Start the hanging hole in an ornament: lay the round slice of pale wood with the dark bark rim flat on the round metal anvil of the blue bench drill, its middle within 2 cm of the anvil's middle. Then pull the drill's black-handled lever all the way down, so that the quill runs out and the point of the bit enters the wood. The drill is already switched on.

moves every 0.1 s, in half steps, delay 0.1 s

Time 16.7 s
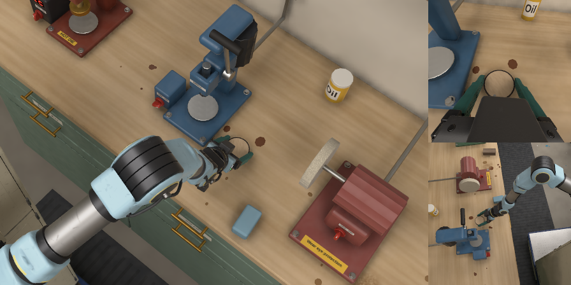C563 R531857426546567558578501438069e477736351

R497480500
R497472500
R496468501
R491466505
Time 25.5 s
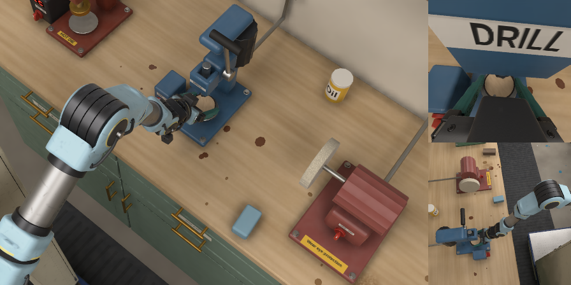C563 R507850456546567558578501438069e452732374

hold
hold
hold
hold
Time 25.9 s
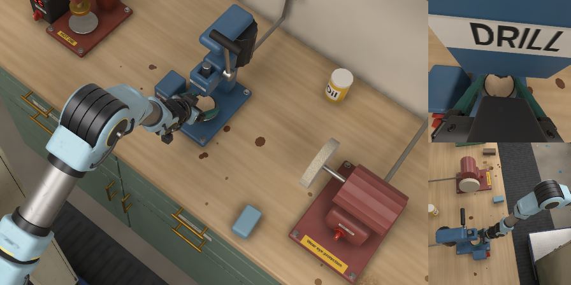C563 R507850456546567558578501438069e452732374

hold
R502498499500500500514
hold
R499498498
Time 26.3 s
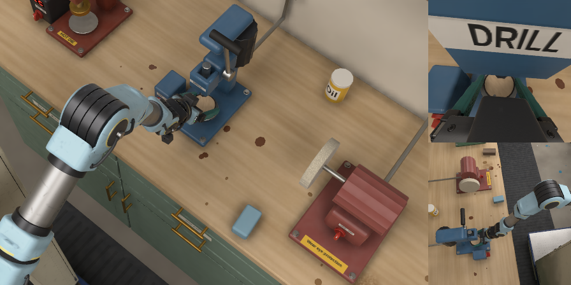C563 R508850456546567558578501438079e452732374

hold
hold
hold
hold
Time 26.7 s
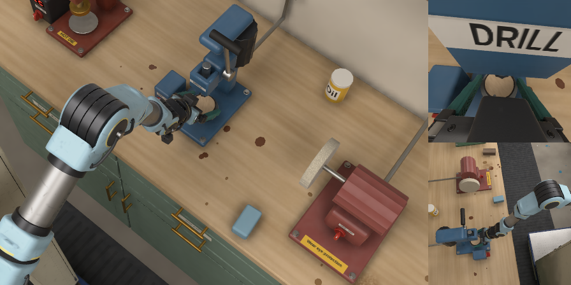C563 R507850456546567558578501438080e452732374

R496496495
R493492488
R485490479
R481490469
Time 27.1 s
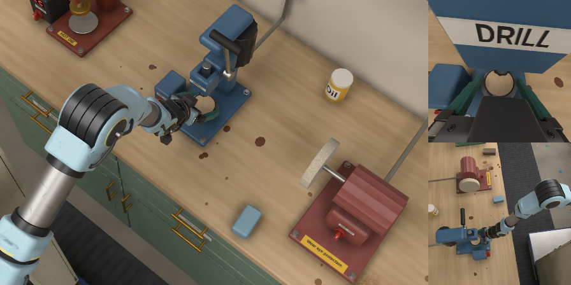C563 R506849454546567558578501438080e452731374

R474484462
R472482456
R471476454
R476474458
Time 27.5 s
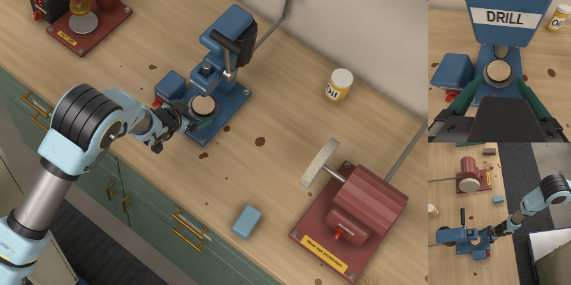C563 R501846446546567558578501438080e450725369

R487482474
hold
R500498500
hold
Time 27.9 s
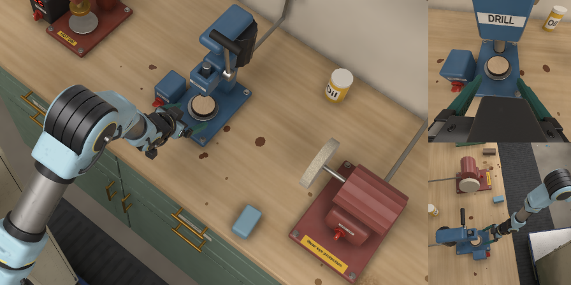C563 R498843441546567558578501438080e449720366

R499498498
hold
R499496498
R499490496497498497500
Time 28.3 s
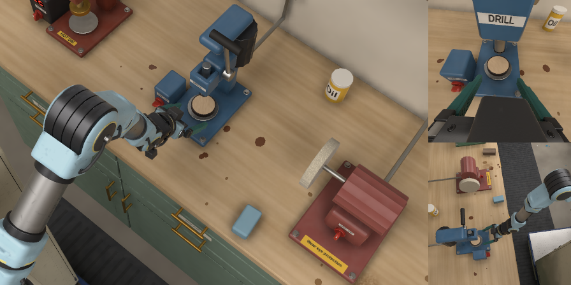C563 R498843441546567558578501438080e449720366

R498482488495494494500
R496470483494490492500
R494462477490488490500
R496454475486484489500
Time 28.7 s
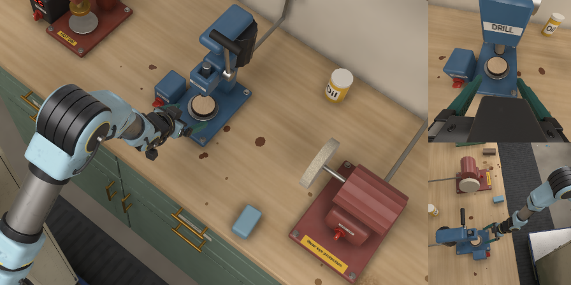C563 R498838439546568558581495442080e446717364

R497448474484480487500
R501444479484480487500
R505446483484480487496
R507450487484478487500
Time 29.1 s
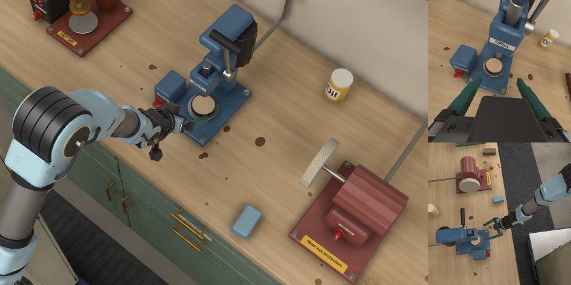C563 R497827434544570556588480456080e440709357

R511450486484478487496
R510450487483478488500
R507450489483478488500
R507452489484480487500
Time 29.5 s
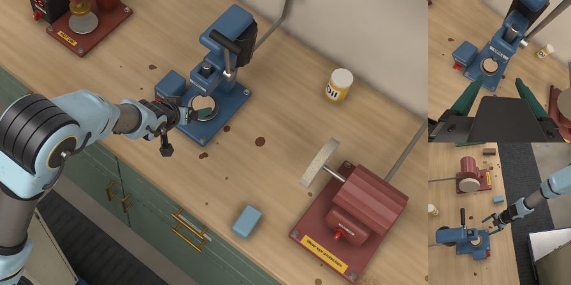C563 R499816431541573555591467474074e437703349

R507452489484478487495
R507452489484478487500
R507452489484480487500
R505450491483478488500
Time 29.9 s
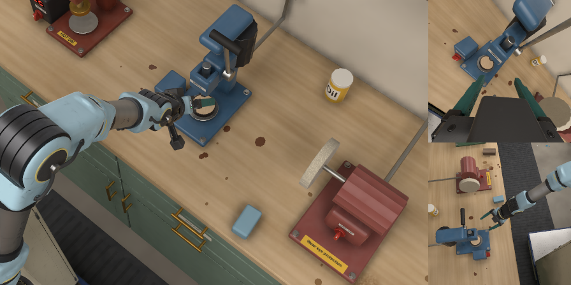C563 R501806429540575552590456494069e435698342

R508448491483478488496
R508448491484478487500
R505446493486478489500
R506444495484478490500
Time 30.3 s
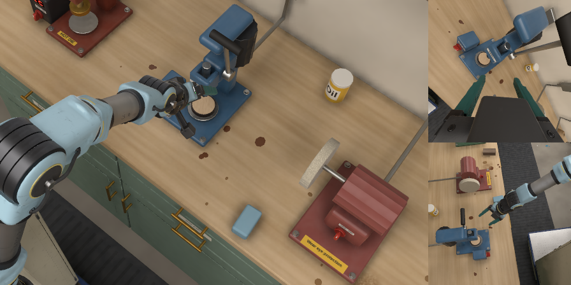C563 R502793427539578549584448517065e434695333

R507444497485478491496
R506442498485476491500
R509440498485476491500
R511438501484476493500
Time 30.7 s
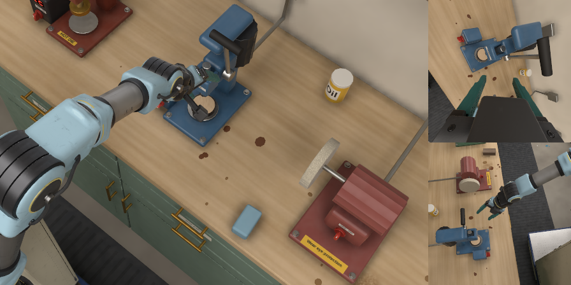C563 R504783427536581546576446535061e435694329

R513440503484476493496
R512442506485476491500
R512444508485478491500
R517450517487482493500
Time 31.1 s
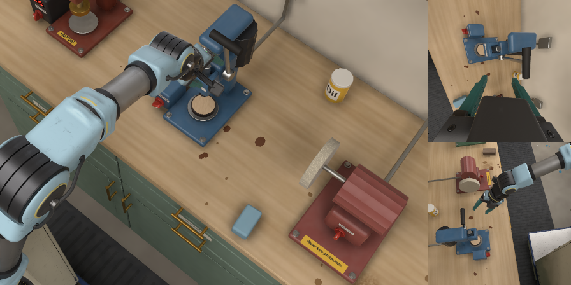C563 R507768428533585542563447557057e437694327

R521454526489484493500
R528462534493488495500
R531468539495490497500
R528478531
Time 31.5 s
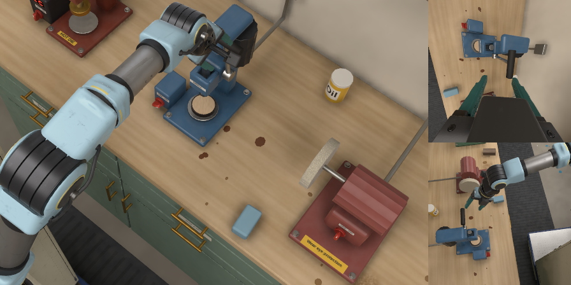C563 R512760434532586540556449565057e442697331

R519484523499496498500
R512490511
R503496503
hold
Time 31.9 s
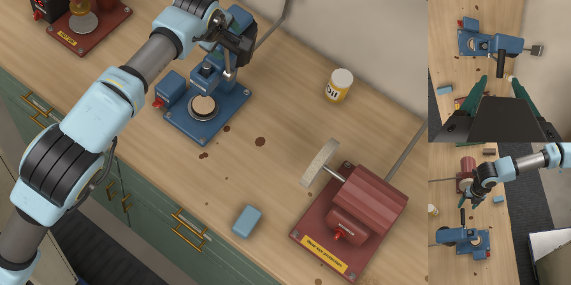C563 R516758438531586539554450568057e447702337

hold
hold
hold
hold
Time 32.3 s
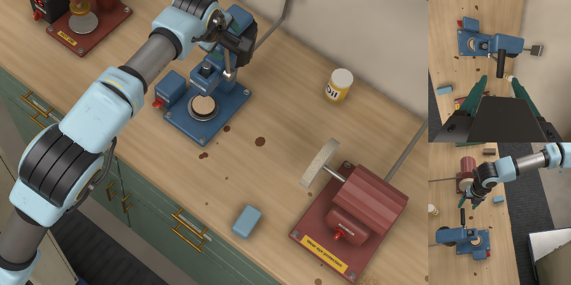C563 R515758438532586540554449567057e447702337

R501504502
R502510506500500500496
R506516511
R508522514500500500494
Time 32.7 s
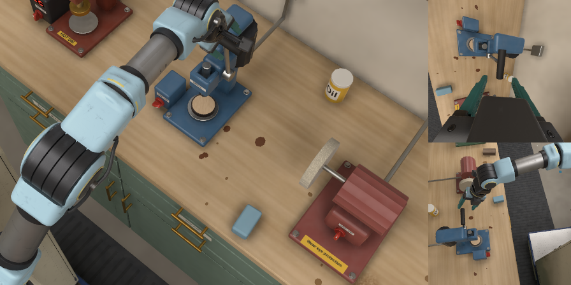C563 R516759439531586540554449567053e448702337

R513528516
R514532517500500500497
R514534517
R513534516
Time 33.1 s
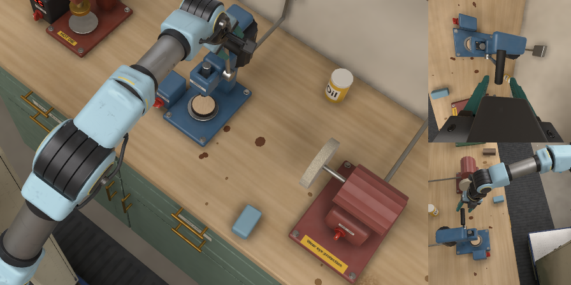C563 R519766443531586539554450568047e451705341

R513530513
R512526511500500500497
R508518507
R504510505
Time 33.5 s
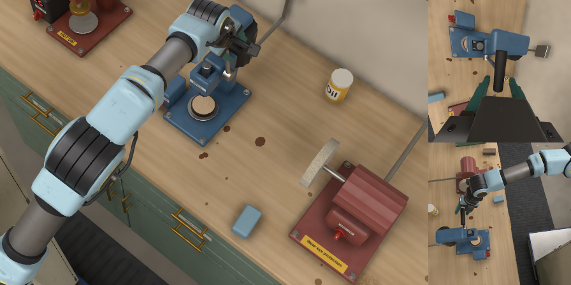C563 R522773446531587539554450568044e454709344

R501504502
hold
hold
hold
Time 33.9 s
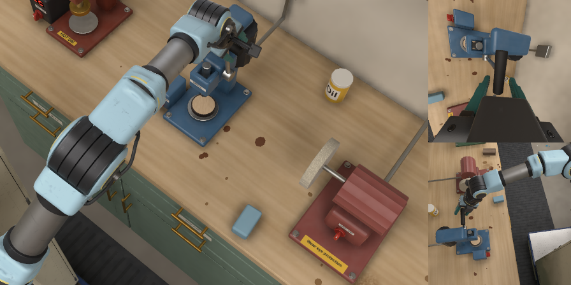C563 R522774446531587539554450568044e455710345

hold
hold
hold
hold
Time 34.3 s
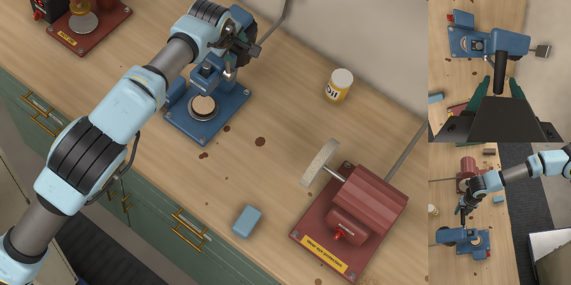C563 R522774446531587539554450568044e455710345

R500498500500500500460
R500498500500500500460
R499498498500500500460
hold
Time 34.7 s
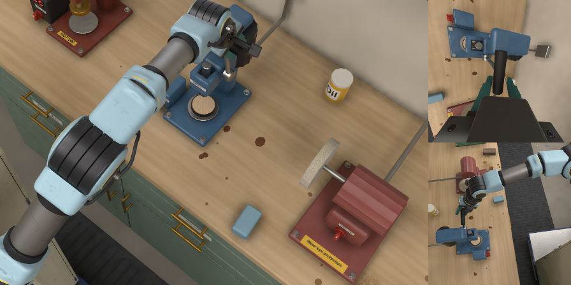C563 R522774446531587539554450568024e455710345

hold
hold
hold
hold
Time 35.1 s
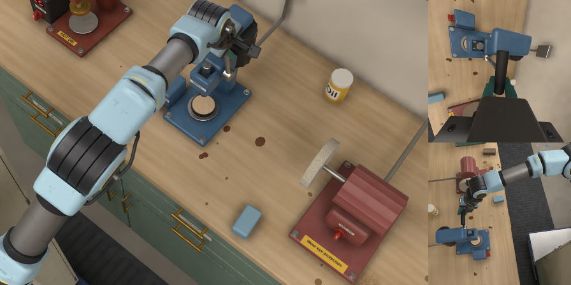C563 R522774446531587539554450568020e455710345

hold
hold
hold
R499496498505500496500
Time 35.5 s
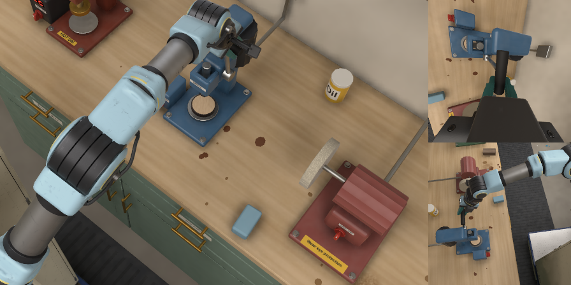C563 R522774446531587539554450568020e455710345

R495498494509500492500
R489500486512500490500
R484502480514500489500
R481506477516500487500
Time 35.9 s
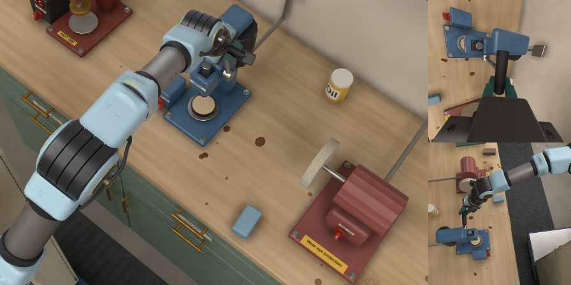C563 R520775444536582545551442564020e452706341

R479508474516500487500
R476510473517500486500
R476512473517500486500
R476516473517500486500
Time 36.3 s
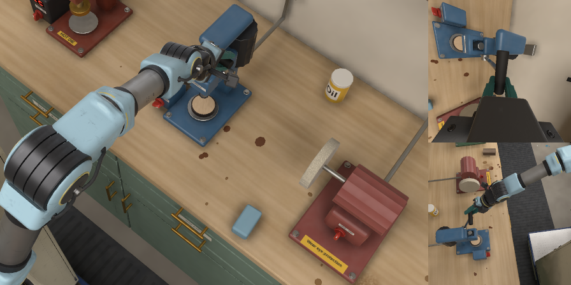C563 R516777439546568558542426553020e440697333

R476518473520498486500
R476522473520498486500
R478522476517500486500e452494526
R480522478517500486500e475498517
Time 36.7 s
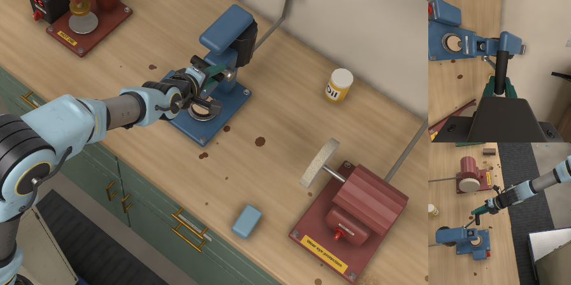C563 R512780434552553567533415541020e430694336

R481522479519500485500e493502513
R482524481517500486500e505508516
R486524483514500489500e515510516
R487522487511500491500e520510512
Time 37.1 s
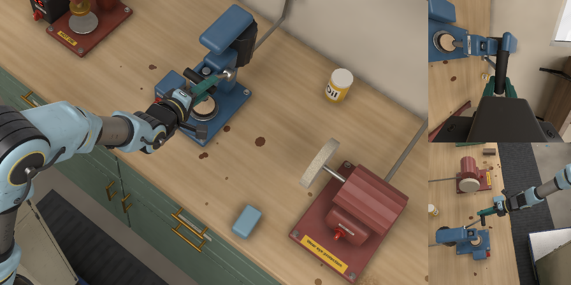C563 R508785429558533574521406526020e429696340

R490518490508500494500e520510509
R493510495503500497500
hold
hold
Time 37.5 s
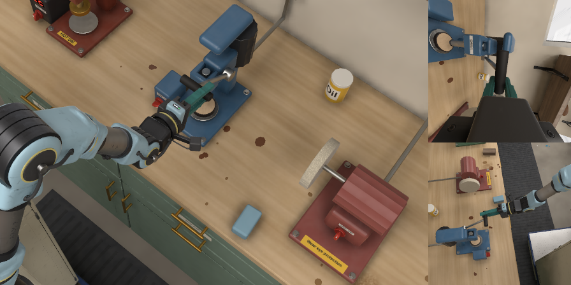C563 R507787428560527576517404521020e431697342

hold
hold
hold
hold
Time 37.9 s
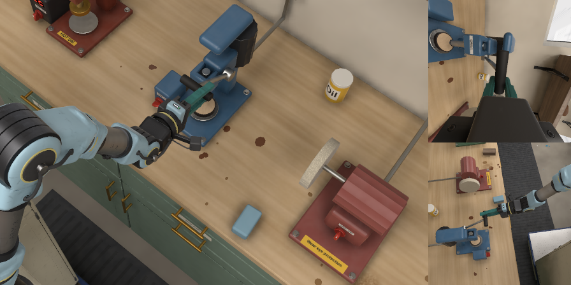C563 R507787428560527576517404521020e431697342

R497504500498500501500
R496506498502500499500
R495508497503500497500
R495508497503500497500
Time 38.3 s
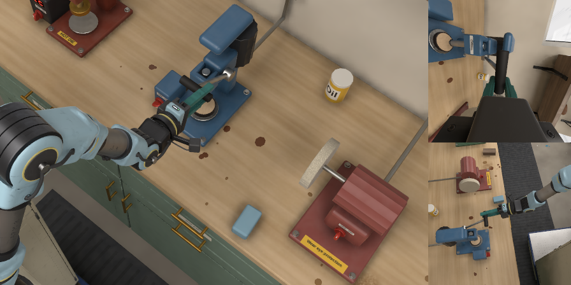C563 R507788427560525576516403519020e432697342

R495508497503500497500
R495510497503500497500
R495510497503500497500
R495510497503500497500
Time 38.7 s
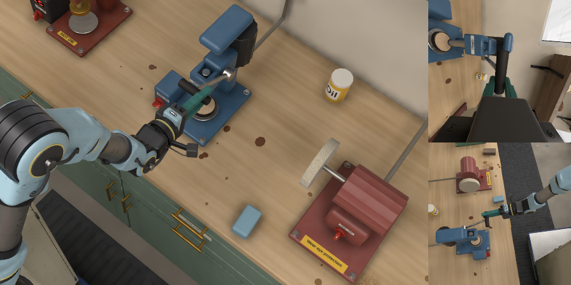C563 R506790426561520577513402515020e434699345

R495510497503498497500
R495510497503498497500
R496510495503500497500
R496510495503500497500
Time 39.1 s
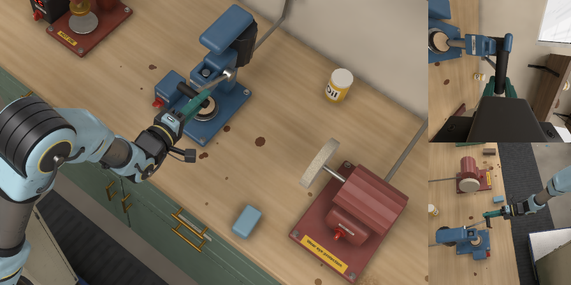C563 R506791425561515578510401511020e435701347

R496508495503500497500
R497510497503500497500
R497510497503500497500
R497510497503500497500
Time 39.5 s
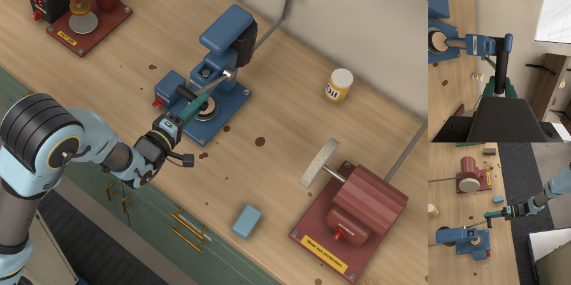C563 R505793424562510578507400507020e438703350

R497510497503500497500
R497510497503500497500
R499512498503500497500
R497512500503500497500
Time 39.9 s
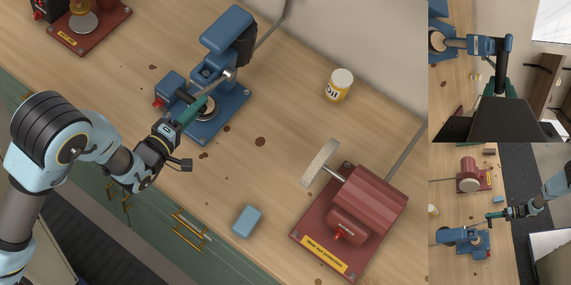C563 R504794424562505579503400503020e440706353

R497512500503500497500
R497512500503500497500
R497510500503500497500
R498510501502500499500
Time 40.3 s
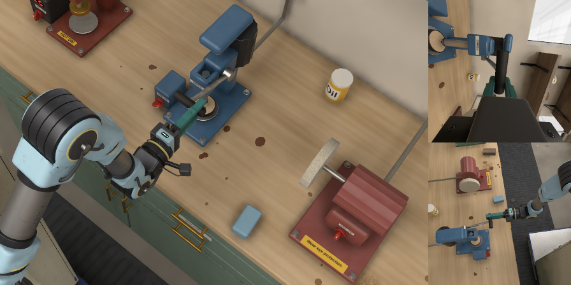C563 R504797423562498579500400498020e444711358

R498508501502500499500
R498508501
R498508501502500499500
R498510501502500499500
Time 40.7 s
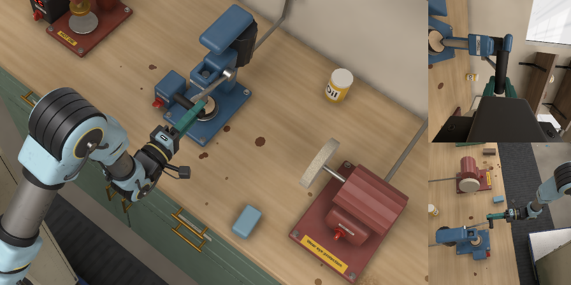C563 R504798423562496578498400496020e445713359

R498508501502500499500
R498508501
R498508501502498499500
R498510501502498499500
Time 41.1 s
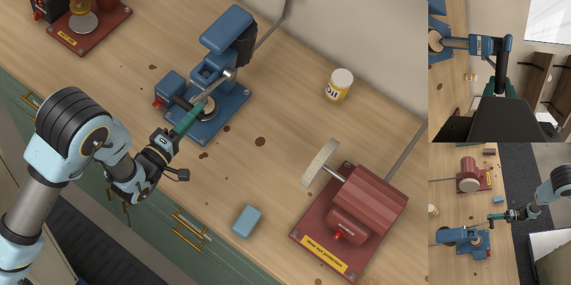C563 R503799422562492578495400493020e447716362

R498508501502500499500
R498508501502500499500
R498508501502500499500
R498508501502500499500
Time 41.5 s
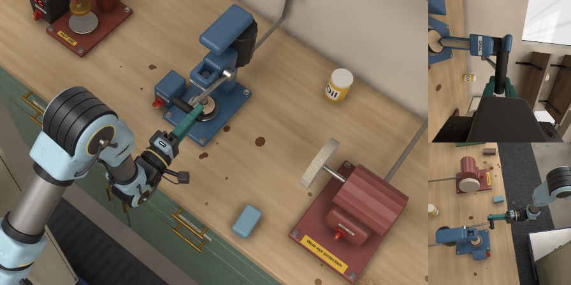C563 R503800422561488578494401490020e449719364

R498508501502500499500
R498508501502500499500
R498508501502500499500
R498508501502500499500
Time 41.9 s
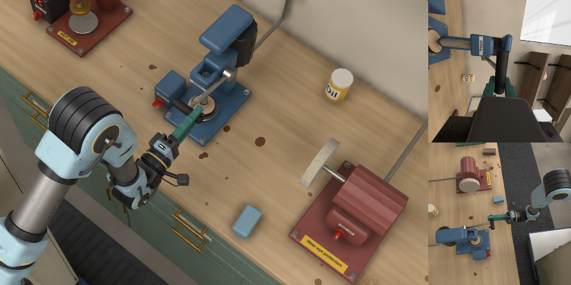C563 R503801422561485578491401488020e450722366

R498508501502500499500
R498508501502500499500
R498508501502500499500
R498508501502500499500
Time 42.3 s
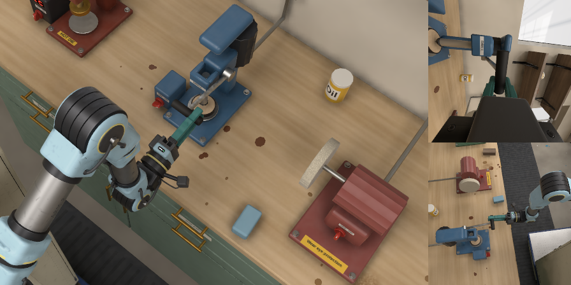C563 R503803421561481577489402485020e453725368

R498508501502500499500
R498508501502500499500
R498508501502500499500
R498508501502500499500
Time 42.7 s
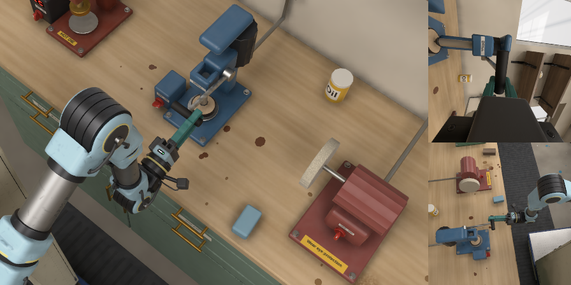C563 R502804421560478577487402482020e454728369

R498508501502500499500
R500510503502500499500
R500510503502500499500
R500514503503500497500
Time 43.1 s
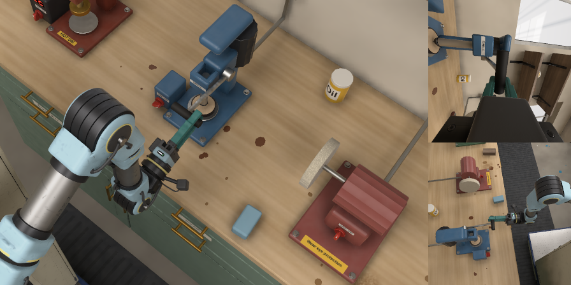C563 R502805421560476576486403480020e455730371

R498516501503500497500
R500500500498500501500
R501500502497500503500
hold
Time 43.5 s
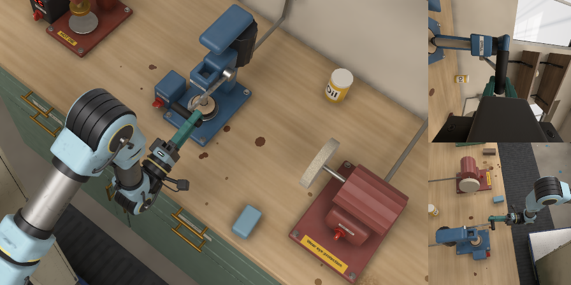C563 R502804421560474576484404479020e455732371

hold
hold
hold
hold
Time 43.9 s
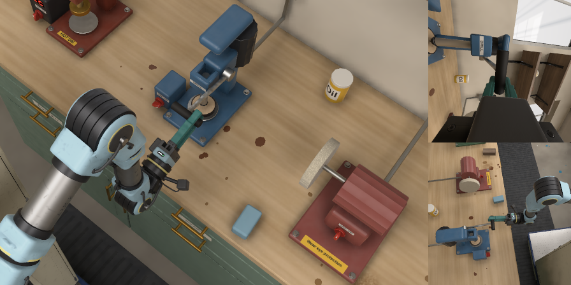C563 R502804421560473576484404478020e455732371

hold
hold
hold
hold
